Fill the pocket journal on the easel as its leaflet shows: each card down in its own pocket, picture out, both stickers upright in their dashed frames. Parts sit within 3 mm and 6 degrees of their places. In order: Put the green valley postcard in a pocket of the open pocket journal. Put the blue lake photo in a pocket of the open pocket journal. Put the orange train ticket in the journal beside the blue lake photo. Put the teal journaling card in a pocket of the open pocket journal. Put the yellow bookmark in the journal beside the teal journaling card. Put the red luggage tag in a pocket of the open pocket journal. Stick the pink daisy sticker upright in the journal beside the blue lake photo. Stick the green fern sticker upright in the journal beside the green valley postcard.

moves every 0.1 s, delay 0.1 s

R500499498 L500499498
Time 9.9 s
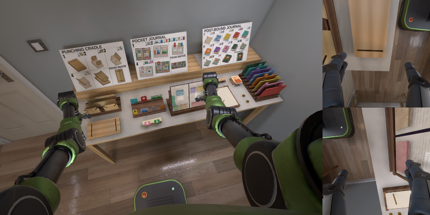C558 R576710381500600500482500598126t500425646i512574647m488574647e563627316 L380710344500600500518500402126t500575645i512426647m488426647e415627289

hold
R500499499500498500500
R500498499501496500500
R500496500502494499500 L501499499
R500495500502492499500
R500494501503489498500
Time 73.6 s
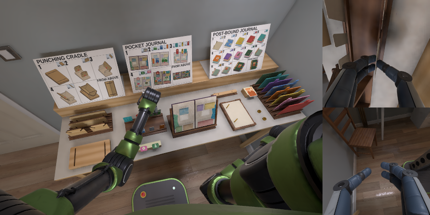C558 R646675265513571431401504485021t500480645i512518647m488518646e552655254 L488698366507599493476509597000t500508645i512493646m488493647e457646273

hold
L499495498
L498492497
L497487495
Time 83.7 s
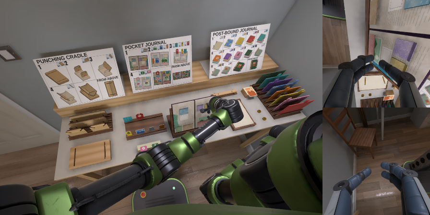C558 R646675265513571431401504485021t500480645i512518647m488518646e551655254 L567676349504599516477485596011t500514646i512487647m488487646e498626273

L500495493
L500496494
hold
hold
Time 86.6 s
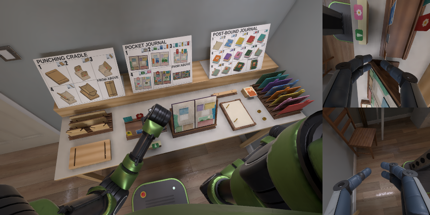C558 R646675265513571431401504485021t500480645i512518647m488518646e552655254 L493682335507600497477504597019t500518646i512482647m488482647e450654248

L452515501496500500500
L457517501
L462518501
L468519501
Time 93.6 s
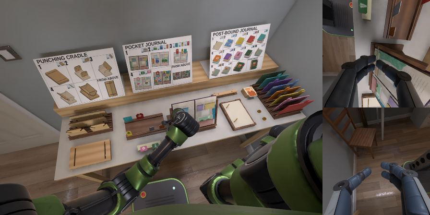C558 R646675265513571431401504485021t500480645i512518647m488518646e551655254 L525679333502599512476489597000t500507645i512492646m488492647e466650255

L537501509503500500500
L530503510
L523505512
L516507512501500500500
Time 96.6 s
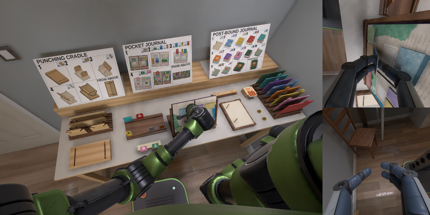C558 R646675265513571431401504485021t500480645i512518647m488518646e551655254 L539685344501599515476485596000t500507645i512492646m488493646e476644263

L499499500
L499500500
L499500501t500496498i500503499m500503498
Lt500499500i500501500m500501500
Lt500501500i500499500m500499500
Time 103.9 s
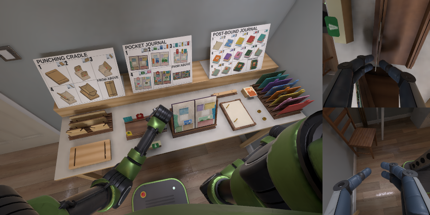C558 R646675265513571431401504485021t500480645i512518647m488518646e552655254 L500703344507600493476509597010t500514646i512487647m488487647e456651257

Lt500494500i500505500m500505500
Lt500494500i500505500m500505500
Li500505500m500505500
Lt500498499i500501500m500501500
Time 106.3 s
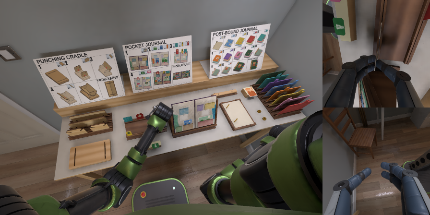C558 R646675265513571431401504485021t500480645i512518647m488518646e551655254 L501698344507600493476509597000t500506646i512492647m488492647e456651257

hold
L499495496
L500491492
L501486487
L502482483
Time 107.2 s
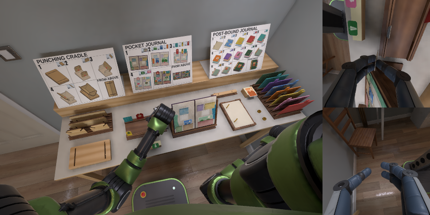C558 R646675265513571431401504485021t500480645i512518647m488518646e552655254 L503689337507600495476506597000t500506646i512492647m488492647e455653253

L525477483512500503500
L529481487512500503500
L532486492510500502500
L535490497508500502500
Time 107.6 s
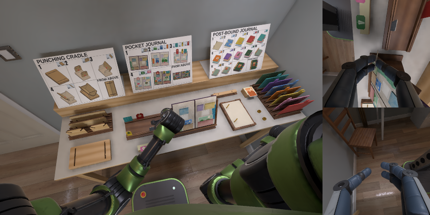C558 R646675265513571431401504485021t500480645i512518647m488518646e552655254 L511682332503600508476493597000t500506646i512492647m488492647e458653250

L534495502506501501500
L533498506505501501500
L527503509504501500500
L520506510503500500500
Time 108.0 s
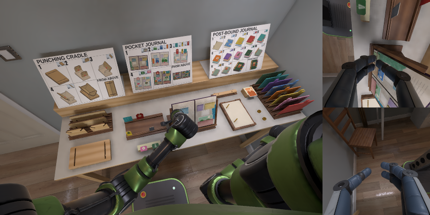C558 R646675266513571431401504485021t500480645i512518647m488518646e551655254 L522680334502599515477486596000t500506646i512492647m488492647e464651253

L512508511
L506508510
hold
L501502503
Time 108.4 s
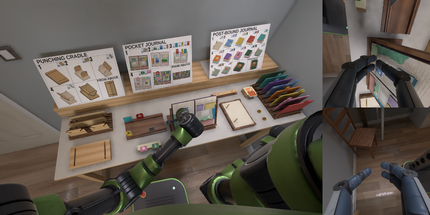C558 R646675265513571431401504485021t500480645i512518647m488518646e551655254 L526683337502599517477484596000t500506646i512492647m488492647e466650255

hold
hold
hold
L499500498
L498501499
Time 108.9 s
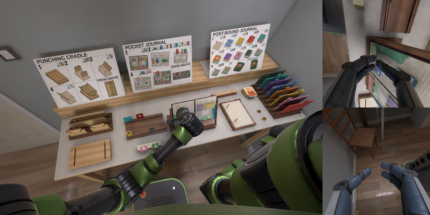C558 R646675265513571431401504485021t500480645i512518647m488518646e551655254 L527684338502599517477484596000t500506646i512492647m488492647e466650255

L497502499
L497502499
L497503499
L498503500
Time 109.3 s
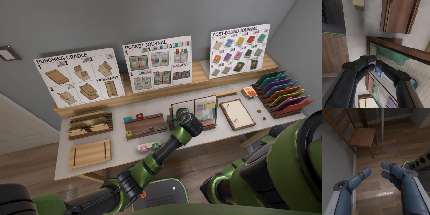C558 R646675265513571431401504485021t500480645i512518647m488518646e551655254 L526685338502599517477484596000t500506646i512492647m488492647e466650255

L498504501
L498503501
L498502503
L498502504
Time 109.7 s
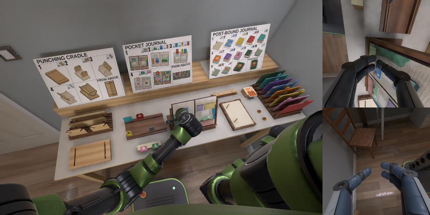C558 R646675265513571431401504485021t500480645i512518647m488518646e551655254 L526685338502599517477484596000t500506646i512492647m488492647e466650255

L498502505
L498502504
L498502503
hold
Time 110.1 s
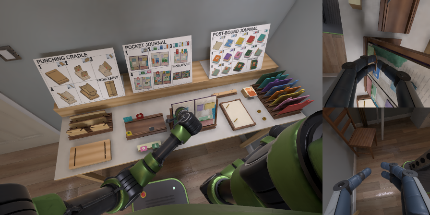C558 R646675266513571431401504485021t500480645i512518647m488518646e551655254 L526686340502599517477484596000t500507646i512492647m488492647e466650256

L498501500
hold
hold
L498501499
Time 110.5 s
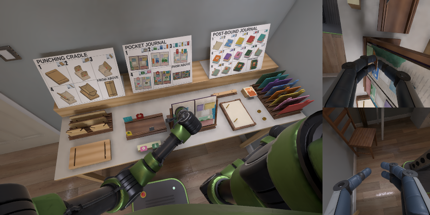C558 R646675266513571431401504485021t500480645i512518647m488518646e551655254 L525686341502599517477484596000t500507646i512492647m488492647e466649256

L498501500
L497501500
Lt500496498i500504498m500503499
Lt500499499i500501499m500501499
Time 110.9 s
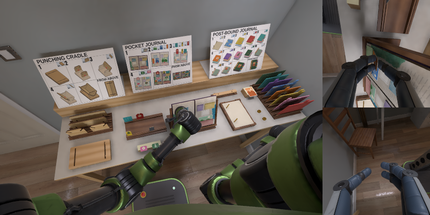C558 R646675266513571431401504485021t500480645i512518647m488518646e551655254 L525686341502599517477484596000t500507646i512492647m488492647e466649256

Lt500501500i500499500m500499500
Lt500502500i500498500m500497500
Lt500503500i500496500m500496500
hold
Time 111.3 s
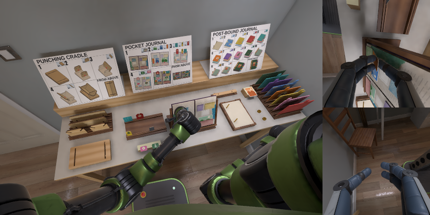C558 R646675265513571431401504485021t500480645i512518647m488518646e551655254 L525686341502599517477484596004t500510646i512489646m488489646e466650256

Li500499500m500499500
Lt500502499
Lt500501499m500501500
hold
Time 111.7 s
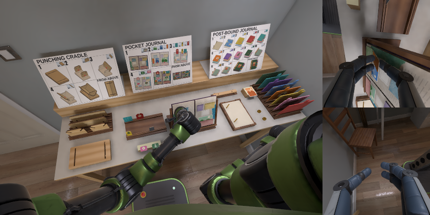C558 R646675265513571431401504485021t500480645i512518647m488518646e551655254 L525686341502599517477484596006t500512645i512489646m488489646e466650256

hold
L499498500
L499496501
L498494502
L498492502
L498491502
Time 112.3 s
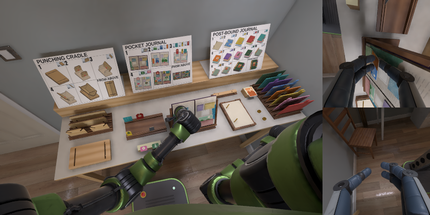C558 R646675265513571431401504485021t500480645i512518647m488518646e551655254 L525685342502599517477484596006t500512645i512489646m488489646e466649257

L499490501
L499489500
L499488498
L500488496
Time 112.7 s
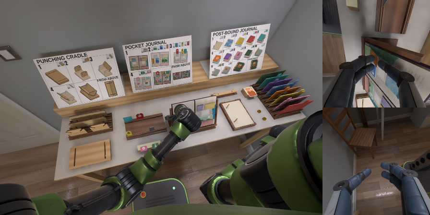C558 R646675265513571431401504485021t500480645i512518647m488518646e551655254 L524682342502599517477484596006t500512645i512489646m488489646e467649257

L501488495t500501500i500499500m500499500
L501489493
L502490492t500502500i500498500m500498500
L502491491
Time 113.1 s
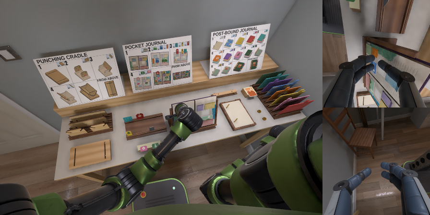C558 R646675265513571431401504485021t500480645i512518647m488518646e551655254 L525678340502599517477484596008t500513645i512488646m488489646e467649257

L502492490t500502500i500498500m500498500
L501493490
L501493491
L500494492m500499500
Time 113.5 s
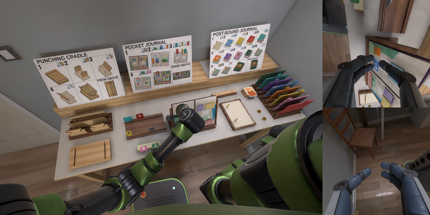C558 R646675265513571431401504485021t500480645i512518647m488518646e551655254 L526676338502599517477484596011t500515645i512486646m488487646e467649256

L500495493
hold
hold
hold
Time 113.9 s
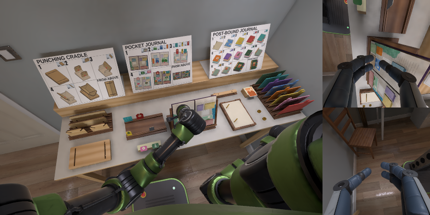C558 R646675265513571431401504485021t500480645i512518647m488518646e551655254 L526675336502599517477484596012t500515645i512486646m488486646e467649256

hold
L493500499
L486500499t500501500i500499500m500499500
L477500499498500499500
L471500498497500498500t500502500i500498500m500498500
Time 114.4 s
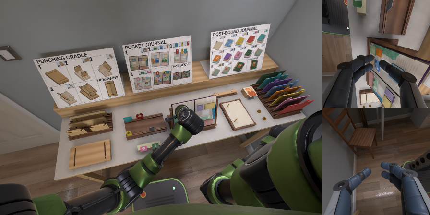C558 R646675265513571431401504485021t500480645i512518647m488518646e551655254 L521675336502599516477485596013t500516645i512485646m488485646e465650255

L465500499496500498500
L460501500495500497500t500502500i500498500m500498500
L455501502494500497500
L451501503494500497500
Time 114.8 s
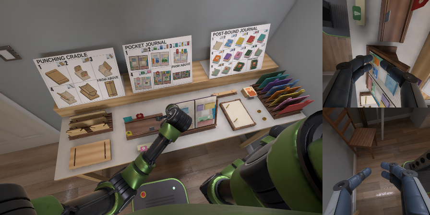C558 R646675265513571431401504485021t500480645i512518647m488518646e551655254 L511675336505599511477491597017t500518645i512484646m488484646e458652252

L449502505494500497500
L448503506495500498500
L448504509495500498500
L449505511496500499500
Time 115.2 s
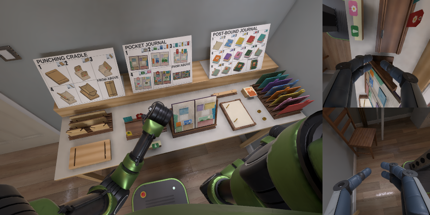C558 R646675265513571431401504485021t500480645i512518647m488518646e552655254 L492676339509600504477498597018t500518645i512483646m488483646e452653250

L449505513496500499500
L448506514497500500500t500501500i500499500m500499500
L447506516497500500500
L447506517497500500500
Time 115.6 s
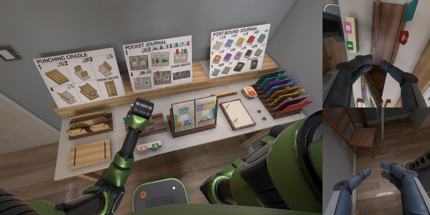C558 R646675265513571431401504485021t500480645i512518647m488518646e552655254 L478678343509600500477502597019t500519645i512483646m488483646e448654251

L448506517497500499500
L449508517497500499500
L451511516497500499500
L454513516497500500500
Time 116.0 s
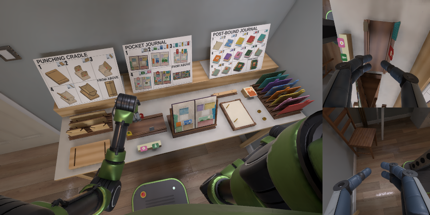C558 R646675265513571431401504485021t500480645i512518647m488518646e552655254 L461681349510599496477506597019t500519645i512482646m488482646e446653254

L460516514
L466518513498500500500
L473520510
L479520508
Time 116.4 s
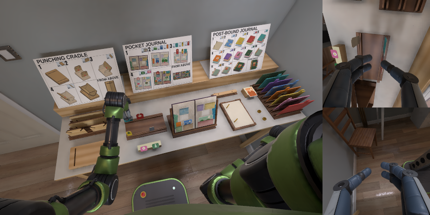C558 R646675265513571431401504485021t500480645i512518647m488518646e552655254 L449688354511599493477509597019t500519645i512482646m488482646e444652257

L484519506
L489517504
L493511502
hold
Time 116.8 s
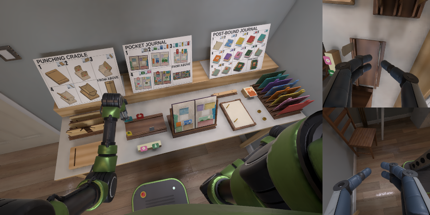C558 R646675265513571431401504485021t500480645i512518647m488518646e552655254 L445693356511599493477509597019t500519645i512482646m488482646e443652258

hold
hold
hold
L500504500t500498500i500502500m500501500
L500508500t500496499i500503499m500503499
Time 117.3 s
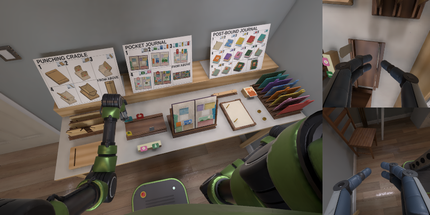C558 R646675265513571431401504485021t500480645i512518647m488518646e552655254 L445693356510599493477509597019t500518645i512483646m488483646e443652258

L500513501t500499500i500501500m500501500
L501515501t500497499i500503499m500503499
L501515501t500500501i500500501m500499500
L501513501t500497499i500502499m500502499
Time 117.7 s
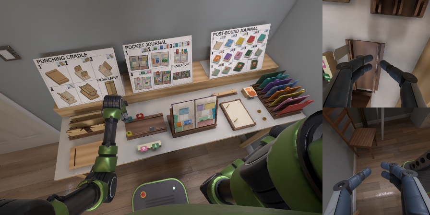C558 R646675265513571431401504485021t500480645i512518647m488518646e552655254 L445698357511599493477509597014t500516645i512485646m488485646e443652258

L500509500t500500501i500501501m500501501
Lt500498499i500502499m500501500
Lt500496498i500503499m500503499
Lt500500501i500500501m500501500
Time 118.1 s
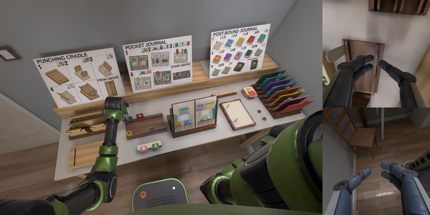C558 R646675265513571431401504485021t500480645i512518647m488518646e552655254 L446701357510599493477509597010t500513645i512487646m488487646e443652258

Lt500499501i500502501m500502501
Lt500498501i500503501m500502501
Lt500496500i500505500m500504500
Lt500496500i500505500m500505500
Lt500496500i500506500m500505500
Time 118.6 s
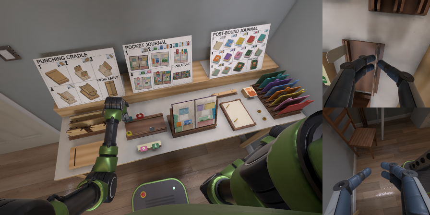C558 R646675265513571431401504485021t500480645i512518647m488518646e552655254 L446701357510599493477509597003t500510645i512491647m488490646e443652258

Lt500496500i500505500m500505500
Lt500499500i500501499m500501500
Lt500497498i500503498m500502499
Lt500495497i500504497m500503498
hold
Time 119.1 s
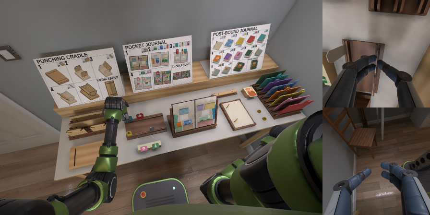C558 R646675265513571431401504485021t500480645i512518647m488518646e552655254 L446701357510599493477509597000t500508645i512493647m488493647e443652258

Li500505498
Lm500503499
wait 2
L500498499
L500496499
L500495499
L499494499
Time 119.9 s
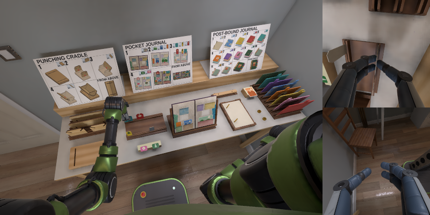C558 R646675265513571431401504485021t500480645i512518647m488518646e552655254 L446700357510599493477509597000t500508645i512493646m488493646e443652258

L499494498
L499493498
L500494498
L500494499
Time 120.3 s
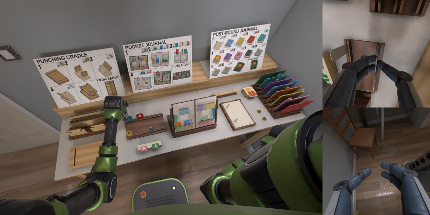C558 R646675265513571431401504485021t500480645i512518647m488518646e552655254 L446698357510599493477509597000t500508645i512493646m488493646e443652258

L500493499
L500492499
L500492499
L500491499
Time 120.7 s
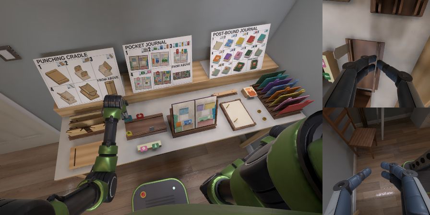C558 R646675265513571431401504485021t500480645i512518647m488518646e552655254 L446696357510599493477509597000t500508645i512494646m488493646e443652258

L500490499
L500487498
L500484497
L501479497
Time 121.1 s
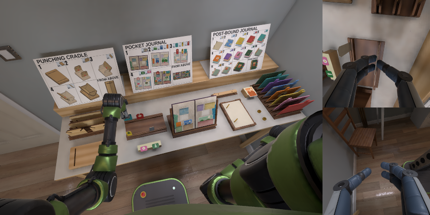C558 R646675265513571431401504485021t500480645i512518647m488518646e552655254 L446691357510599493477509597000t500508645i512494646m488493646e443652258

L502475495
L506470494
L511468492
L517467490
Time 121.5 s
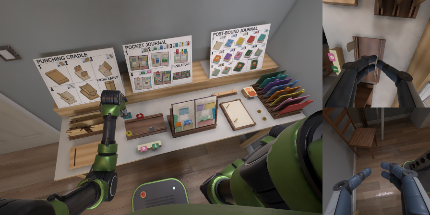C558 R646675265513571431401504485021t500480645i512518647m488518646e552655254 L448683355510599494477509597000t500508645i512494646m488493646e443652259

L524467488501500500500
L531469487502500500500
L538471485503500500500
L543473484
